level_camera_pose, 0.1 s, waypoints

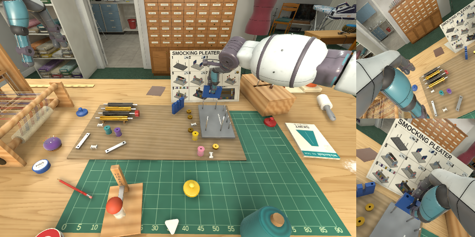R 176 423 712, -1 100 2, 0 -2 100, 9, tips 22 45 153, 33 74 154, 9 74 154. L -360 148 451, 0 100 0, 0 0 -100, 119, tips 21 13 152, 30 -130 154, 6 -130 154. Base. Head 0 41. Camera 583, 0 66 75, 100 0 0
R544606428499600502500498600009t500500500i500500500m500500500 L410537363500600500500500400119t500500500i500500500m500500500 B500500500 E500500

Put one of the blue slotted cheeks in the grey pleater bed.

R544615428499600502499498600000t503526490i499487495m499488494 E500501
